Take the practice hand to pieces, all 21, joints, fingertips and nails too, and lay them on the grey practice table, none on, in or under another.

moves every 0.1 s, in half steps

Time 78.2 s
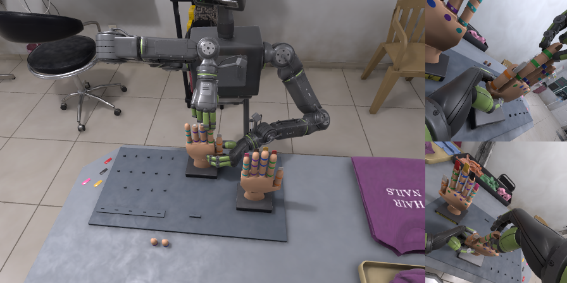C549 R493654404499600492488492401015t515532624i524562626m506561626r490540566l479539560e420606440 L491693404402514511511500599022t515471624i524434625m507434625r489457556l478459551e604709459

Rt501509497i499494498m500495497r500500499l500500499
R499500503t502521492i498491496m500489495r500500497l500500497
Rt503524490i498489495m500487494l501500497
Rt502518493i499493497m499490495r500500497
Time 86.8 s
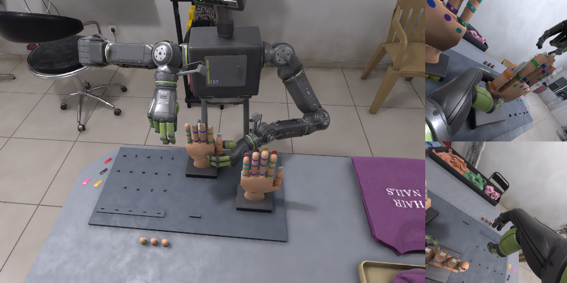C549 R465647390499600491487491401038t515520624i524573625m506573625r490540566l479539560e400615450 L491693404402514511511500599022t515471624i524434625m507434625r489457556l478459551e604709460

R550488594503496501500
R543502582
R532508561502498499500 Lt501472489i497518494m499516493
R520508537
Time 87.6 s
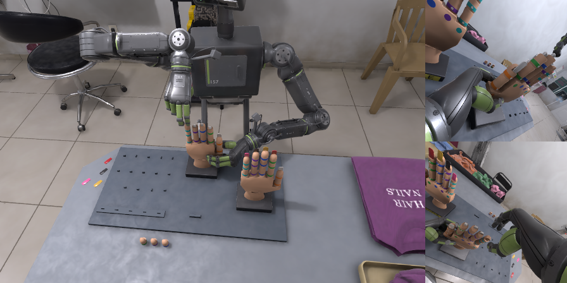C549 R474648406499600492489492401038t515520624i524573625m506573625r490540566l479539560e403610451 L491693404402514511511500599022t515471624i524434625m507434625r489457556l478459551e604709460

R502514504t500512500i500488500m500489500
R502542504e498510496
R502554504t500512500i500487500m500488500
R502546504t500504500m500495500
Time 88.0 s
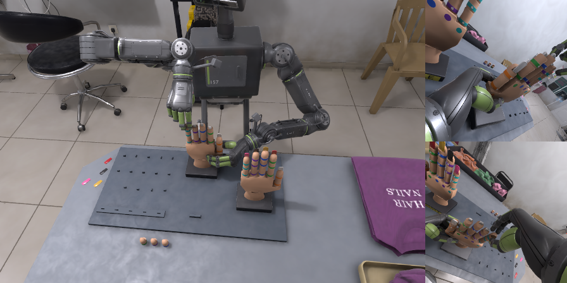C549 R474656406499600492489492401013t515532625i524560626m506561625r490540566l479539560e403612450 L491693404402514511511500599022t515471624i524434625m507434625r489457556l478459551e604710459

R501528502t500504500m500498500
Rt501504499i499497499m500497499
Rt502516495i498492497m500492497r500501498l500501498
Rt503524490i498488495m499488494r500500497l501500497
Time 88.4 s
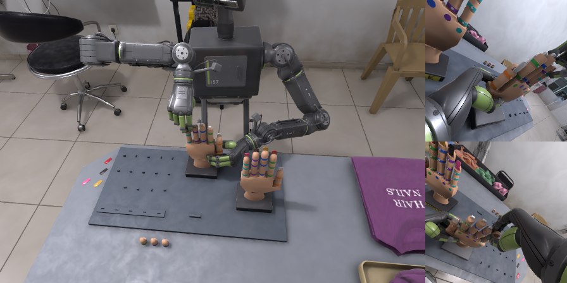C549 R474659406499600492489492401008t515535624i523556625m506561625r490541565l479539558e402614449 L491693404402514511511500599022t515471624i524434625m507434625r489457556l478459551e604709459

Rt502519492i498491496m499490495r500500497l501500497
Rt501515495i499493498m500490496r500500497l501500497
Rt500512496i499496499r500500497
Rr500500497l500500498
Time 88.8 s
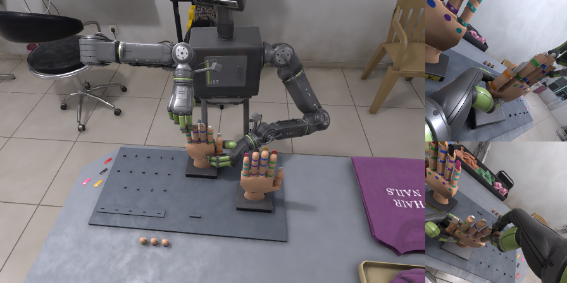C549 R474659406499600492489492401007t515536624i523554625m507561625r490540561l479539555e402614449 L491693404402514511511500599022t515471624i524434625m507434625r489457556l478459551e604709459

Rt500514495i499495498r500500497l500500498
hold
Rt500515495r500501497l500501498
hold
R502498504t500513496i499497499m499491497
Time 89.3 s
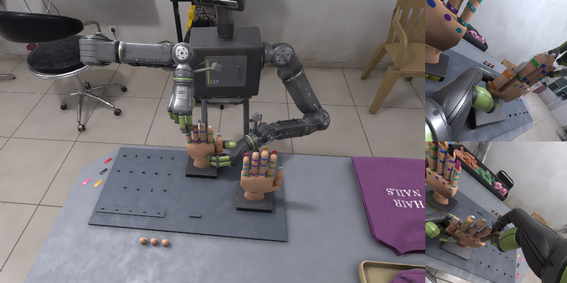C549 R474659406499600492489492401007t515536624i524554624m507561625r491541557l479540552e402614449 L491693404402514511511500599022t515471624i524434625m507434625r489457556l478459551e604709459

R501494502r499501499l500501499
R501490502t500512496
R501486502t499507498i500499500m500494497r499501499l500501499
R501484502m500493497r500502499
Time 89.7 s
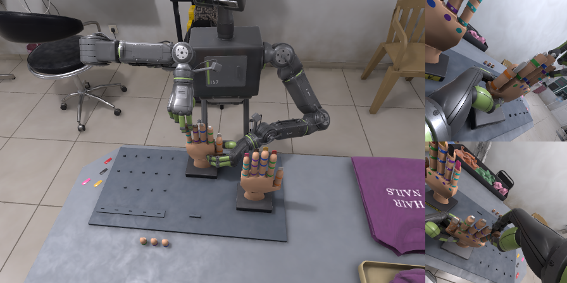C549 R474658406499600493489493401007t515536624i524555625m506561626r490542556l478541551e402613449 L491693404402514511511500599022t515471624i524434625m507434625r489457556l478459551e604709459

R501480502
R501476502
R502468504t499506498i499499500m500493497
R500466504t499504499i500501500m500494498
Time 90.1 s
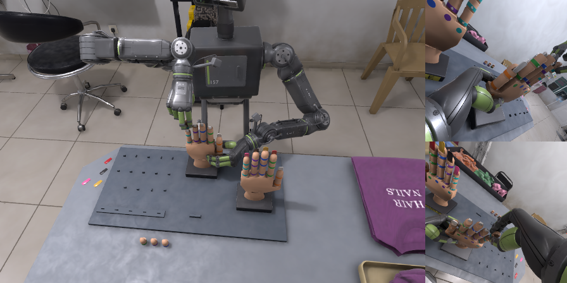C549 R474654406499600492489492401008t515535624i524555625m506561626r490543556l478542551e403612450 L491693404402514511511500599022t515471624i524434625m507434625r489457556l478459551e604709459

R501460502t499502499m500495498r500499502l500500501
R501466502r500499503l501499502
Rr500499503l501499503
Rt499505499m499495497
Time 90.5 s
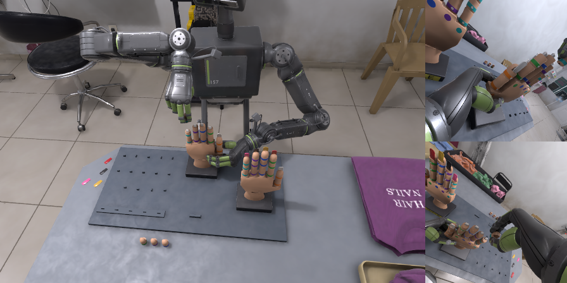C549 R474648406499600492489492401010t515534624i524556625m507561626r490542558l479541553e403610451 L491693404402514511511500599022t515471624i524434625m507434625r489457556l478459551e604709459

R501498502t500506498i499498499
Rt500507498i499497499m500494497r500500499l500500499
R495498493t500508498r500501498l500501498
R485496478502502499500t500511497i499496499m500493497
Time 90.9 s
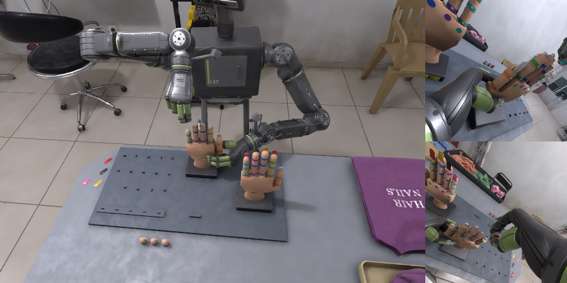C549 R474648405499600492489492401008t515534624i523555625m506560625r490542558l479541553e403610451 L491693404402514511511500599022t515471624i524434625m507434625r489457556l478459551e604709459

R469494457504504498500t500513496m499492496r499501498
R456490436504506500500t500512496l500500499e489512500
R447494420504508500500t500511497m500492497e492514497
R445502415502508499500r500500499
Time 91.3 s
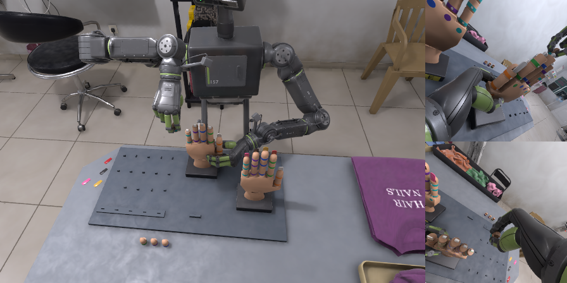C549 R465646392499600496485496401007t515535624i523554625m506560625r489543556l478541551e401613451 L491693404402514511511500599022t515471624i524434625m507434625r489457556l478459551e604709459

R442516413502508499500t500512496i499496498
R444530417500510500500
R447542420500510500500
R452554427498510501500t500511496i500497499
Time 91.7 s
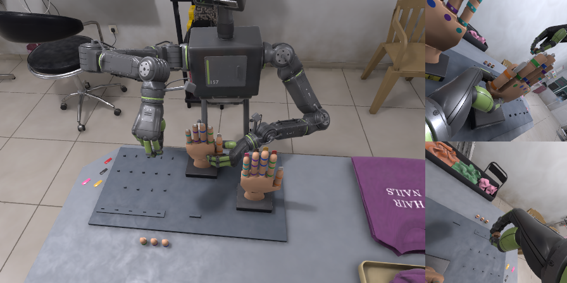C549 R453653374500600498478498402007t515535624i523554624m507560625r490543556l478541551e401619447 L491693404402514511511500599022t515471624i524434625m507434625r489457556l478459551e604709459

R456564431496510502500
R458570435496510502500m499491496
R458572435496510500500t500512496m499490496 Lt500472489i498517495
R458572435496510500500t500513496i499496499e507530480
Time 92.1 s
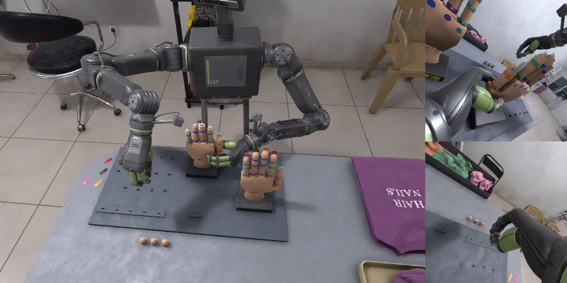C549 R443668359499600497471496404007t515535624i524554624m506560625r490543556l478541551e401627442 L491693404402514511511500599022t515471624i524434625m507434625r489457556l478459551e604709459

R459572437494510500500m500490495
R461572436494508502500
R461576436496508502500
R463574437496510500500t500512496i499498499m499491496
